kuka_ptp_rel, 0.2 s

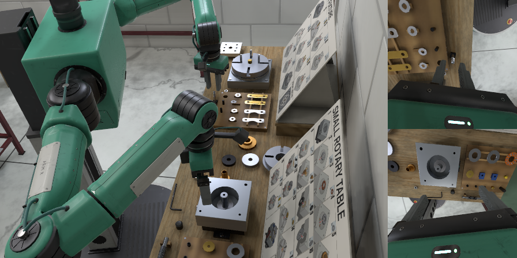R joints 88 89 -73 131 -80 102 -138, 378 -422 202, 0 0 -100, 0 -100 0, 110. L joints 87 38 -94 126 -95 87 -32, 430 113 76, 0 0 -100, -86 50 0, 28. Torso joints 626. Base. Camera 410 -1024 906, -5 74 -67, 99 -4 -12

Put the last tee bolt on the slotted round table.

L: PTP_REL {A1 -0.36, A2 0.06, A3 -0.25, A4 -0.07, A5 -0.51, A6 -0.23, A7 -0.09}
